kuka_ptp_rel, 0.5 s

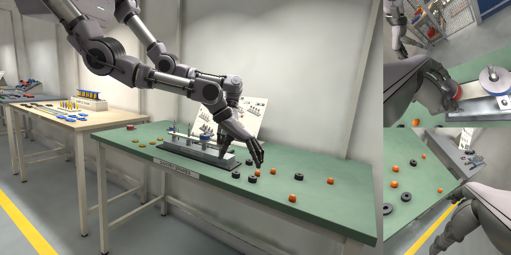R joints 32 -16 47 157 43 -164, 623 8 983, 0 0 -100, 100 0 0, 96, tips 15 -12 123, 26 105 124, 5 106 125, -16 106 122, -40 102 103. L joints 34 9 49 44 -88 -99, 529 254 972, 0 0 -100, 1 100 0, 46, tips 15 -17 124, 23 -78 125, 5 -78 126, -12 -43 55, -28 -40 51. Torso joints 717. Base. Camera 666 -679 1235, -28 93 -23, 95 30 5

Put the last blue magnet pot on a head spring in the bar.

R: PTP_REL {A1 -0.08, A2 -0.05, A3 0.07, A4 -0.03, A5 0.02, A6 0.01}
L: PTP_REL {A1 -7.70, A2 3.21, A3 23.83, A4 3.93, A5 -8.27, A6 15.65}
L: GRIP(57.4)
L: SET_thumb({thumb_x -0.1, thumb_y 2.2, thumb_z -0.1})
L: SET_index({index_x 0.2, index_y -2.3, index_z 0.1})
L: SET_middle({middle_x 0.0, middle_y -1.5, middle_z -0.5})
L: SET_ring({ring_x 0.1, ring_y 1.6, ring_z 7.6})
L: SET_little({little_x 0.3, little_y 1.7, little_z 6.9})
